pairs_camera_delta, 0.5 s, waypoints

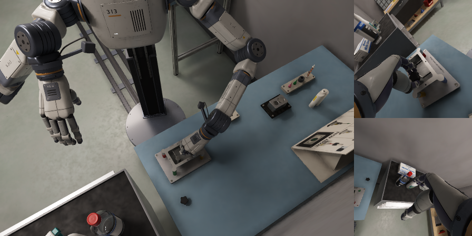R -266 6 695, 4 47 88, 15 87 -47, 96, tips 15 -12 123, 21 106 124, 4 106 125, -13 107 122, -28 104 102. L 60 131 1117, 4 47 88, 91 -39 16, 24, tips 16 -28 124, 24 -68 125, 5 -67 125, -11 -42 56, -22 -42 51. Base. Camera 1156, -4 -47 -88

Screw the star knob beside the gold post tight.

R: position x=+0 y=+1 z=+0 rotation rx=+0.0 ry=+0.0 rz=+0.0 | L: position x=+0 y=+2 z=+0 rotation rx=+2.0 ry=+21.2 rz=+39.6 grip=-15 thumb thumb_x=+1 thumb_y=-21 thumb_z=-7 index index_x=-1 index_y=+10 index_z=-3 middle middle_x=+1 middle_y=+9 middle_z=-3 ring ring_x=+0 ring_y=+0 ring_z=+0 little little_x=+0 little_y=+0 little_z=+0 | base forward=+0 left=+0 turn_left=+0.0
